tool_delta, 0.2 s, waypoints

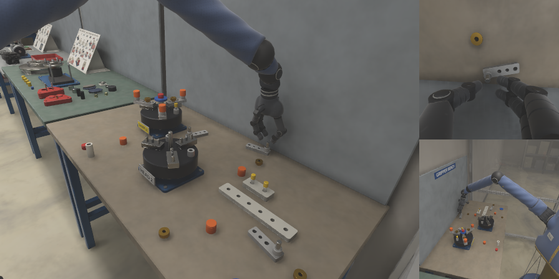R 252 461 890, 16 98 15, -68 0 74, 27, tips 0 -25 177, 15 24 178, -15 24 178. Base. Camera 540, 2 48 88, 100 -5 0

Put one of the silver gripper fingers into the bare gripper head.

R499499508499498500491t500505500i500495500m500495500 B500500500
